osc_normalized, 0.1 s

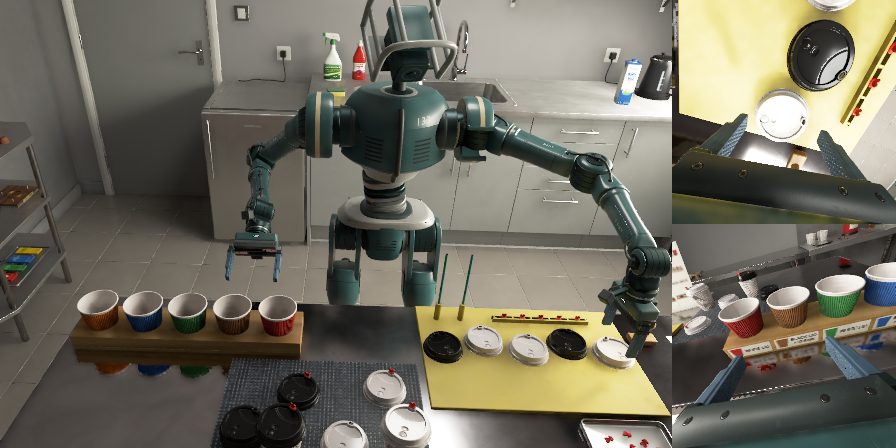R 363 -370 85, 93 0 -38, 0 -100 0, 110. L 527 500 67, 0 0 -100, -100 -8 0, 96. Base. Camera 1436 -161 898, -85 0 -52, -1 100 3

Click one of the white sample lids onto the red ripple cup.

[0.000, 0.000, 0.000, 0.000, 0.000, 0.000, -1.00, 0.007, 0.001, -0.051, 0.000, -0.001, 0.039, -0.75, 0.000, 0.000, 0.000]
